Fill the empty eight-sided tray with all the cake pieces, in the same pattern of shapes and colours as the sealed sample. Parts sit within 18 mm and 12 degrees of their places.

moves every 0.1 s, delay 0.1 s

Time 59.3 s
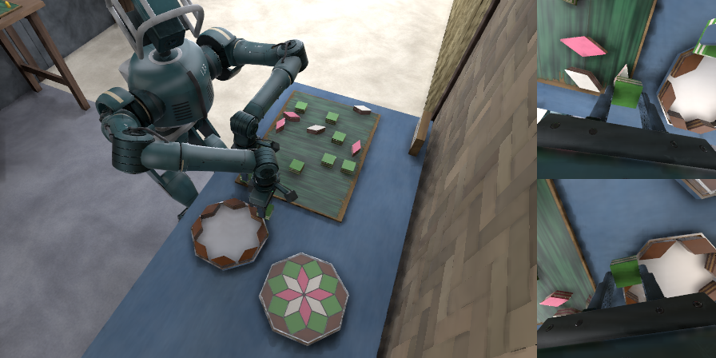C553 R493709376499600503462502407041e423634370 L479708408501600502460502408041e516645478

L500499500 B506465482
B506467483
B505470485
B505474486
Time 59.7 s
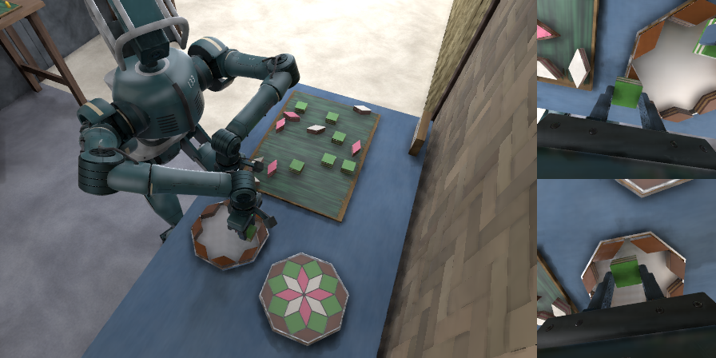C553 R480709359500600503458503409041e410634356 L468708391501600502455502411041e508645459

B504479489
B503484492
B502490495
hold
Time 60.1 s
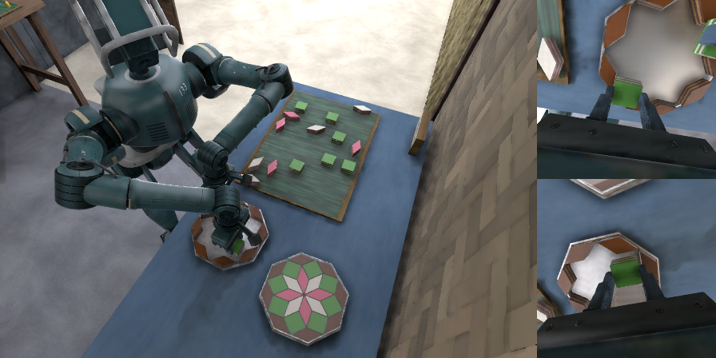C553 R473709349500600503455503411041e401634348 L462708382501600502453502412041e503645447

hold
hold
hold
hold
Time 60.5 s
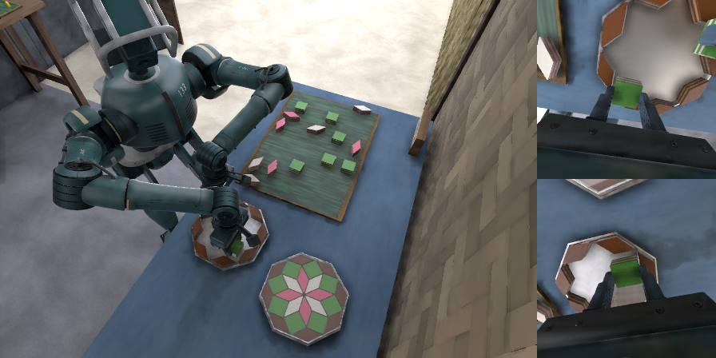C553 R472709349500600503455502411041e400634347 L462708381501600502452502412041e503645446

R499506501 L499506500
R499513502 L499513500
R499515501 L499515500
R500513500 L499513501
R500511499 L499511502500501500500
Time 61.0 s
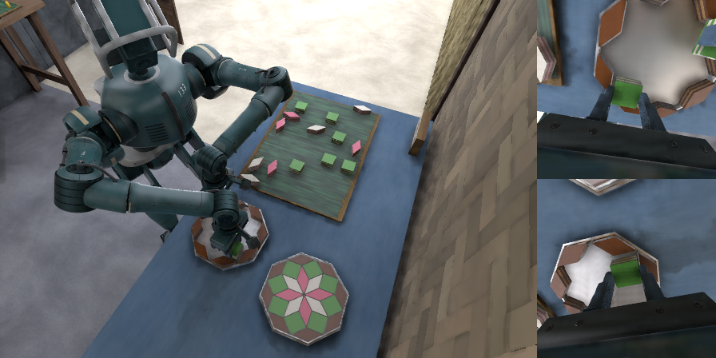C553 R472713349500600503455502411041e401635346 L461712381501600502452502412041e503647445

R500509497e500509496 L499511502
R500507496e498511494 L500508502
R500505497e498509495 L500506501
R500502499
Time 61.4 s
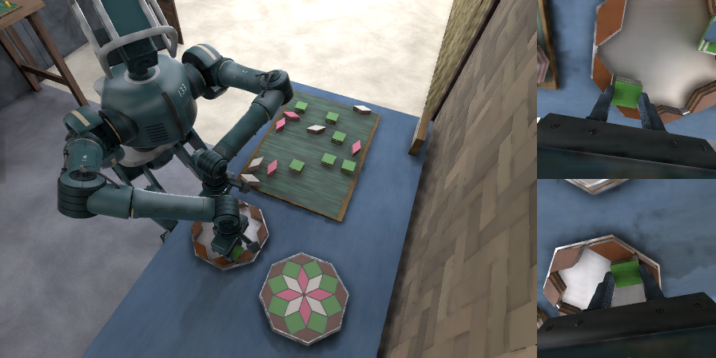C553 R472717348500600503455502411041e401639345 L461716382501600502452502413041e503649445

R500501500
hold
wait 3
L500500501
hold
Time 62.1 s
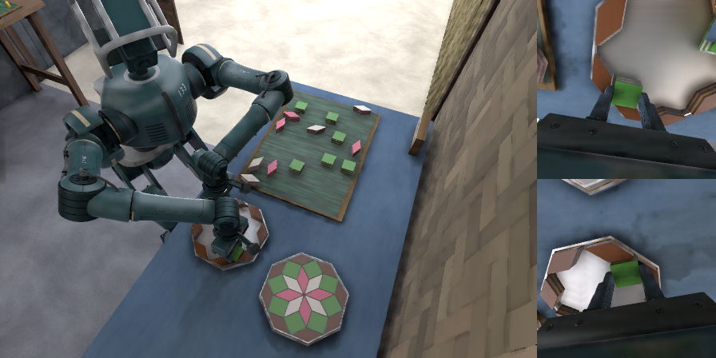C553 R472718348500600503455502411041e401640344 L461717382501600502452502412041e503649445

L500500501
R500500501
hold
R500500500500500500514 L500500500500500500514
R500500500500500500513 L500500500500500500513
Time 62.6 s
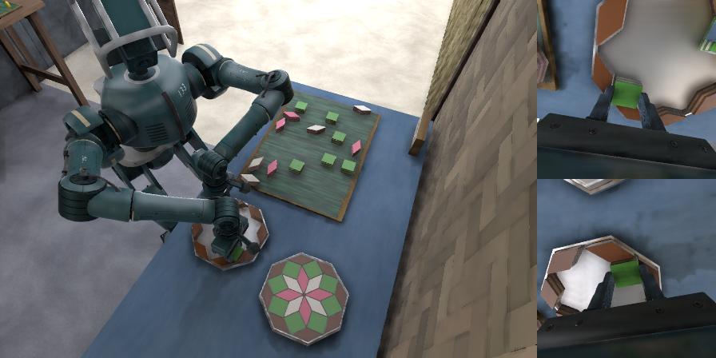C553 R472718348500600503455502411041e401640344 L461717382501600502452502412041e504649445

R500500500
hold
R500499500 L500499500
R500495500 L500495500
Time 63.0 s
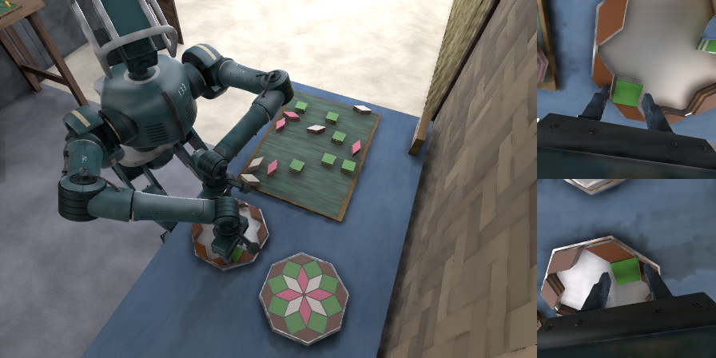C553 R472718348500600503455502411054e401640344 L461717382501600502452502412054e504649445

R500490498500501500500 L501490500500501500500
R497488486500507500500 L508488502500507500500
R493489472500514500500 L517489503500514500500
R488492454500521500500 L528492505500520500500
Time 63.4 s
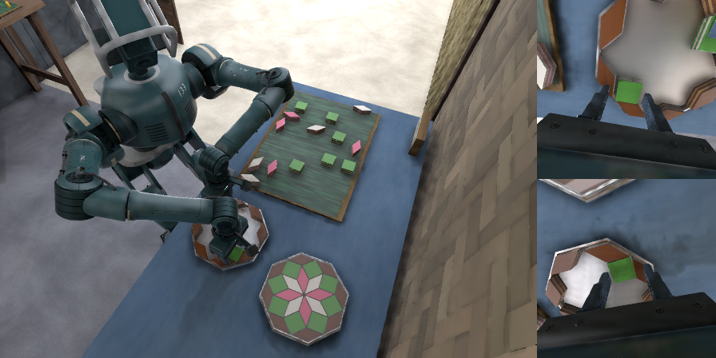C553 R471714344500600503449502414054e400639344 L463713383501600502446502416054e504648446

R485495441500524500500 L536495506500524500500
R484499434500525500500e489518489 L540498506500525500500
R484501436500525500500 L539500505501525500500
R487501448500523500500 L532501504501522500500
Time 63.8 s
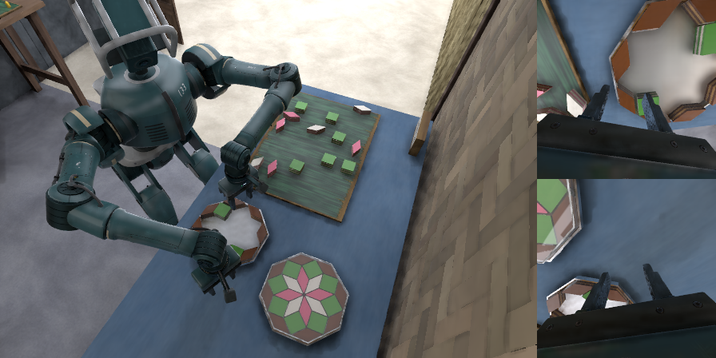C553 R466712320501600503423503436054e395642340 L477711386502600501421502439054e510649454

R491499463499519500500 L523501504500519500500
R496499481499511500500 L513500503500511500500
R498500493 L505500501500504500500
hold
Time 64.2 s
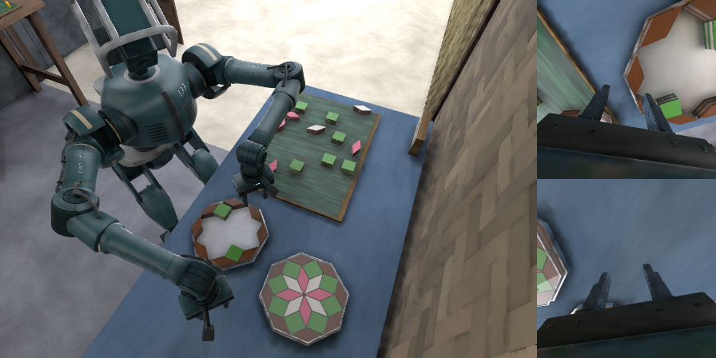C553 R462712307502600503411503455054e395647339 L485711387502600502409502458054e514651458

hold
B500501501
B500503506
B500508517
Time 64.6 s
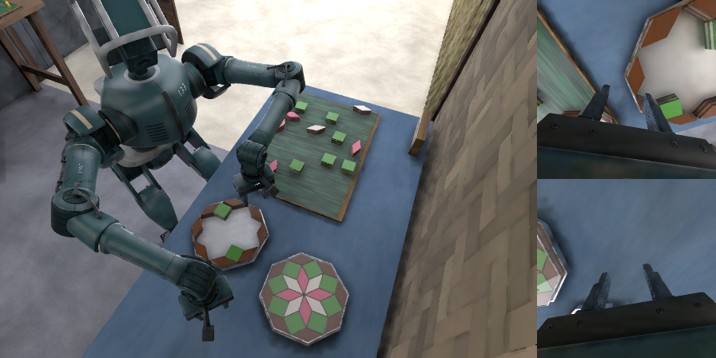C553 R463712307502600503411503455054e396647339 L485711387502600502409502458054e514651458

B500513530
B500519542
B500524552
B500528562
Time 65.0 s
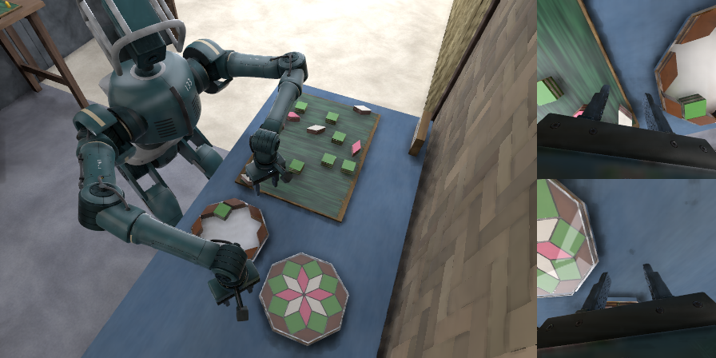C553 R481712318502600503416503447054e408647343 L496711400502600502414502449054e517651471

B499531569
B499534575
B499536578
B499536580
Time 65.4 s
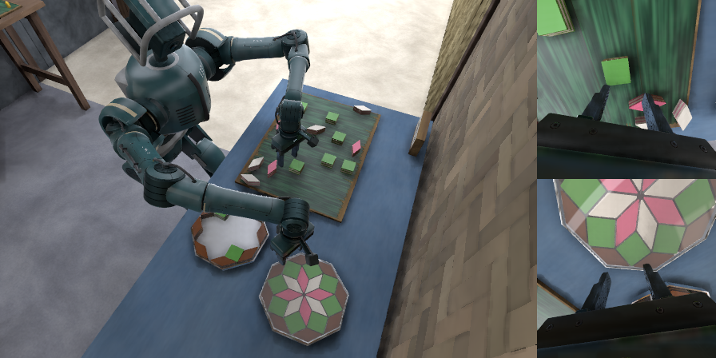C553 R517712349501600503428503430054e439647357 L515711432501600502426502432054e520651504

B499535579
B499534576
B499532571
B499529565
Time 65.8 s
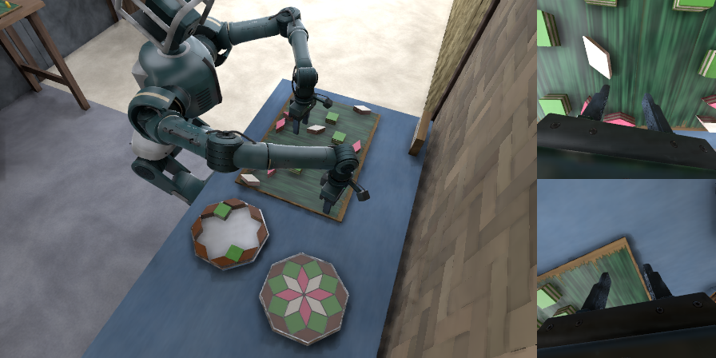C553 R548712390500600503446502416054e471647381 L527712471501600502443502418054e517651542

B500525557
B500521546
B500516534
B500510522
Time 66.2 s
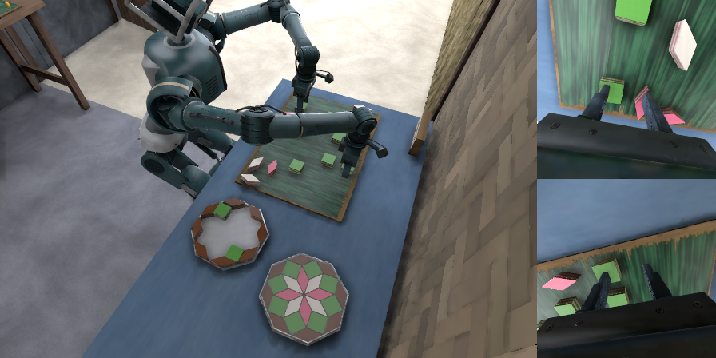C553 R564712422499600503460502409054e490647402 L531712498500600502457502410054e508651569

B500504511
L500500499
hold
hold
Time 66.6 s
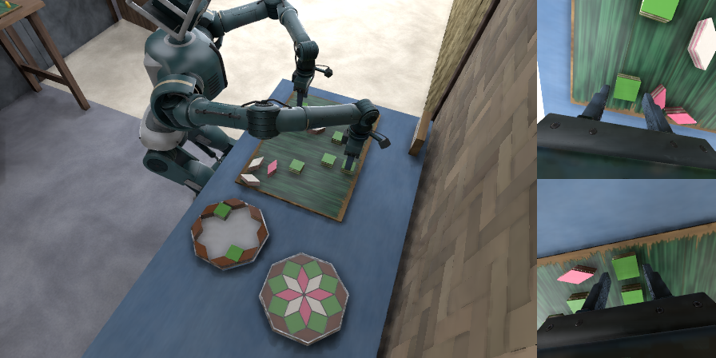C553 R566712428500600503462503407054e494647408 L530711503500600502460502409054e505651576

hold
R500506501 L499506501
R500512502 L498513501
R500515502 L499516501
R500512501 L500512500
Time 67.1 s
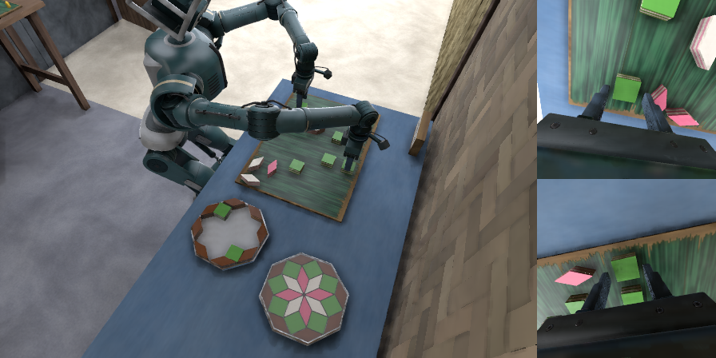C553 R566714428500600503462503407054e495648408 L530714503500600502460502409054e505652576

R500508500 L500507500
hold
hold
hold
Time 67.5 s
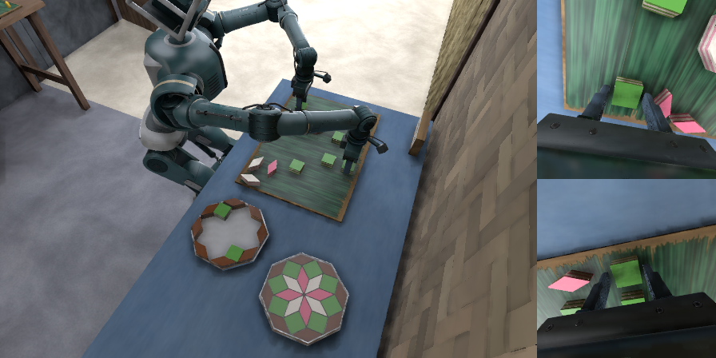C553 R566718428500600503462503407054e495649408 L530718503500600502460502409054e506654576

hold
hold
hold
R500499499
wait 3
R500500500500499500483 L500500500500499500483
hold
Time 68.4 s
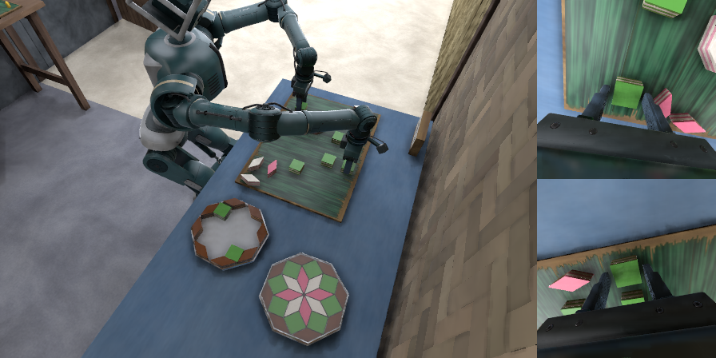C553 R566718428500600503462503407054e495649408 L530717504500600502460502409054e506654576

R500501500500500500500
hold
hold
hold
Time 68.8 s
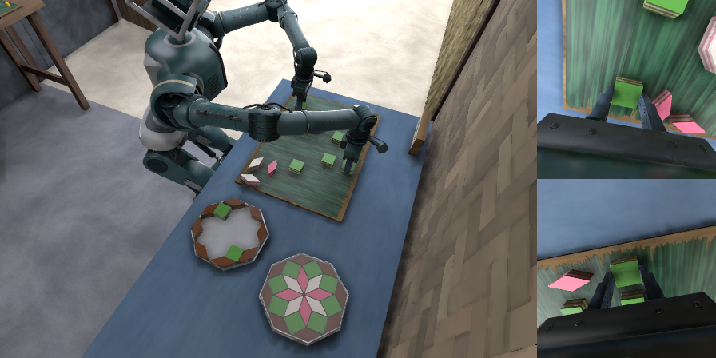C553 R566718428500600503463503407041e495649408 L530717504500600502460502408041e506654576

R500497500500500500494 L500497500500500500494
R500491500 L500491500
R500484500 L500484500
R500480500 L500481500
R495482503500501500500 L500483495500501499500
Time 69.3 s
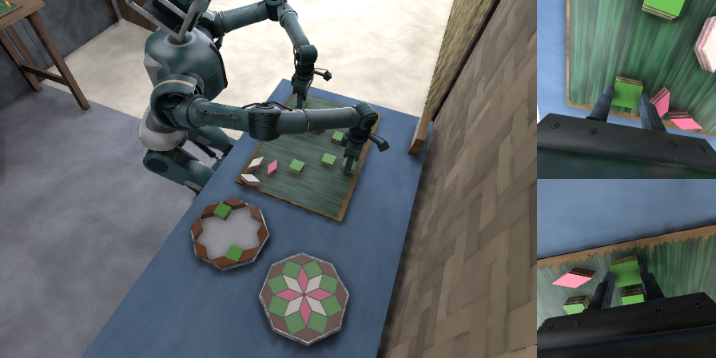C553 R566714428500600503463503407041e495648408 L530714504500600502460502408041e505653576

R487487508500503500500 L500487487500503499500
R475493514500504501500 L501492475500505500500
R464497520500505501500 L501497464500506500500
R458499524500506500500 L501500458500506500500
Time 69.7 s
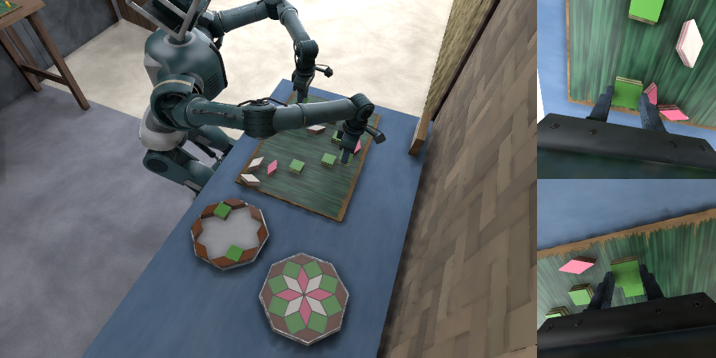C553 R561709431500600503459503409041e491643405 L530708498501600502457502410041e506650571

R456500525500506500500e482493481 L501500457500506500500
R460500523500505501500 L501500462499506500500
R469499518500505501500 L500500470499505499500
R480499512 L500500481499503499500
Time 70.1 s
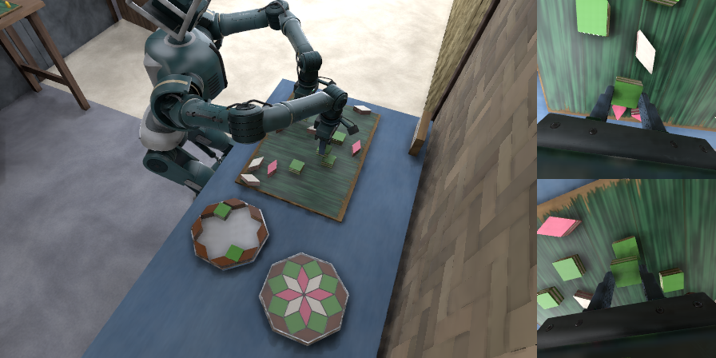C553 R543709441500600502452502412041e484639397 L531708481500600502449502414041e507651554

R491500506501502500500 L500500491
L501500498500501500500
hold
hold
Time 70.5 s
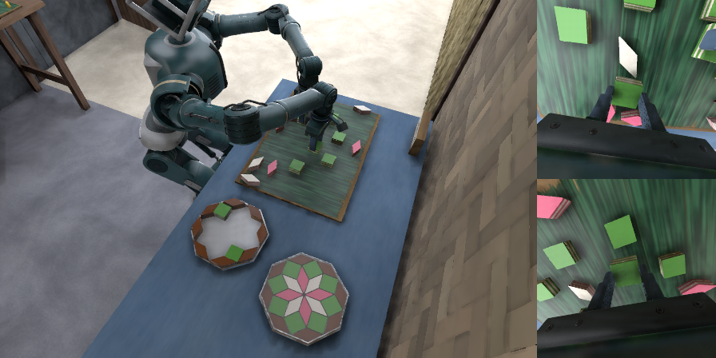C553 R538709444500600503449503414041e482638396 L531708476501600502446502416041e506652549

B500499497
B500496489
B500493477
B499489464
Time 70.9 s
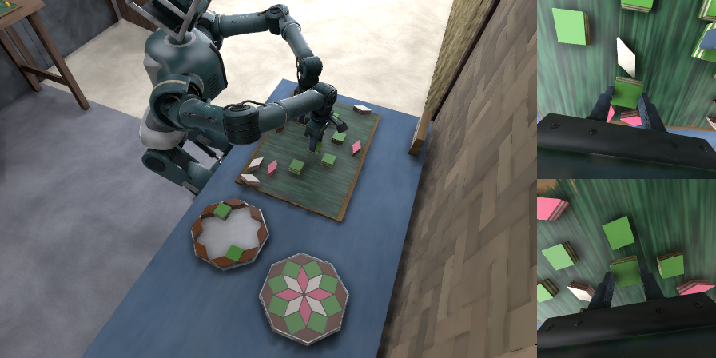C553 R537709442500600503448503415041e481638395 L530708475501600502445502416041e507652548

B499486452
B498482442
B498480434
B498478428
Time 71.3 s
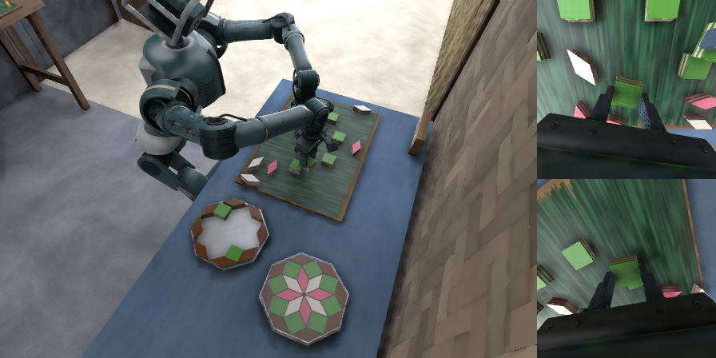C553 R528709421501600503437503422041e466638382 L525708454501600502435502424041e512652530

B498477423
R500499500 B497476420
B497476420
B497477422
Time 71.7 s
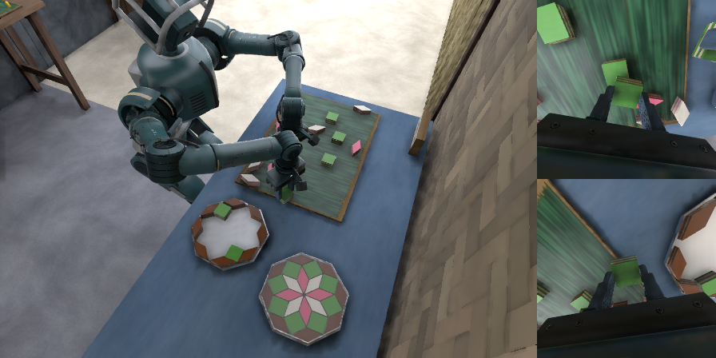C553 R506709389501600503422503438041e436638364 L511708422502600501420502440041e514652499

B498478427
B498480433
B498482440
B499485449
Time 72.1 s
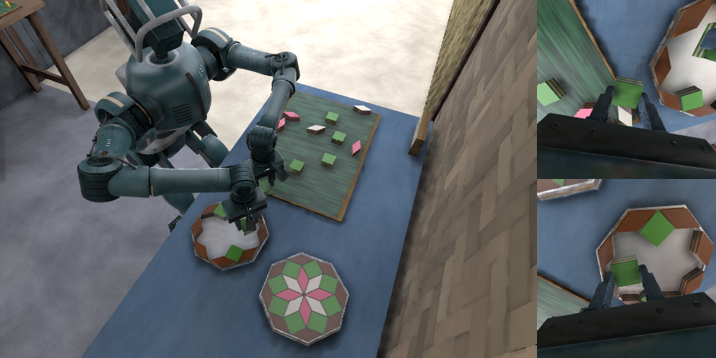C553 R478708364502600503410503456041e405638354 L490708395502600501409502459041e509652469

B499488460
B500492472
B500495485
hold
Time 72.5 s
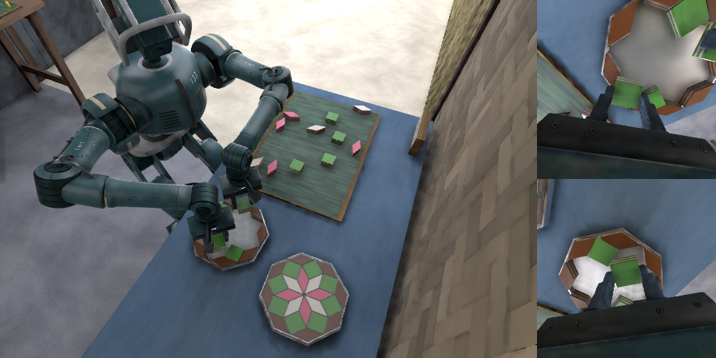C553 R460708352502600503406503467041e386638352 L475708381502600501404502471041e504652453

R500500500500500501500
R500500500
hold
hold
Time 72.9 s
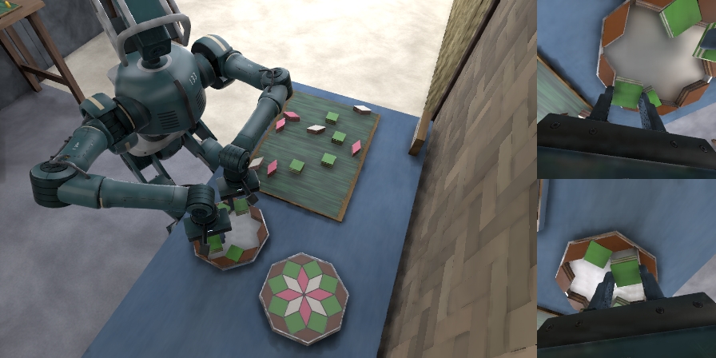C553 R459708351502600503405502468041e385638352 L475708381502600501404502471041e504652452

hold
R499506500 L498506500
R499513499 L497512501
R499515499 L498515501
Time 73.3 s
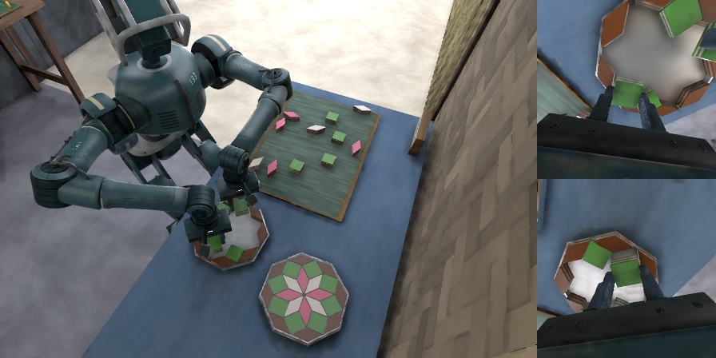C553 R459710351501600503405502468041e385639351 L474710381502600501404502471041e504652452

R500513499 L500514501
R499511498 L500511501
R497511495 L500509502
R497508495 L501507502
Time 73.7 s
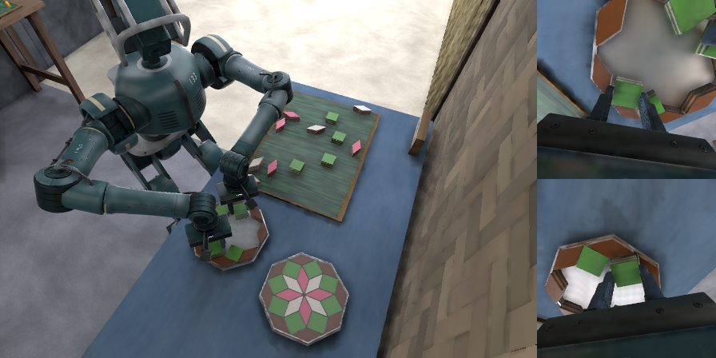C553 R458716350501600503405502468041e386641350 L474715381502600501404502471041e504655451

R498506497 L501505502
L500503501
hold
hold
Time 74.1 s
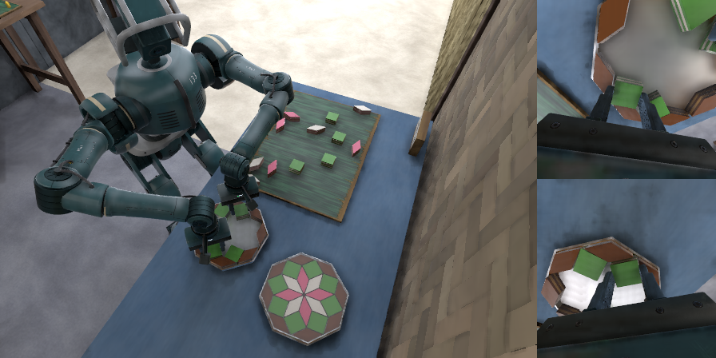C553 R458718349502600503405503468041e385642350 L474717382502600501404502471041e505656452

hold
R499500499499500500515 L500499499500500500514
R499500499499500500513 L500499499500500500513
L499500500
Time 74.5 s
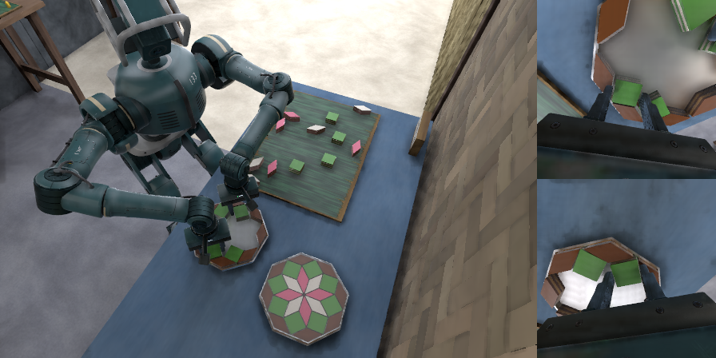C553 R457718349502600502405503468047e385642350 L474717381502600501404502471050e505656452

hold
R500499500 L500499500
R500495500 L501495500
R502490501 L502490501
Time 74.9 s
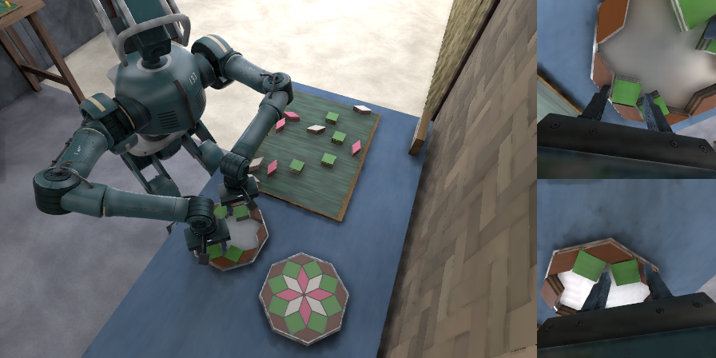C553 R457718349502600502405502468054e385642350 L474717381502600501404502471054e505656452

R508487502500498500500 L511488504500498500500
R515488504500495500500 L522489508500495500500
R525492506500493500500 L536492512500492500500
R532496508500492500500 L546495516500491500500
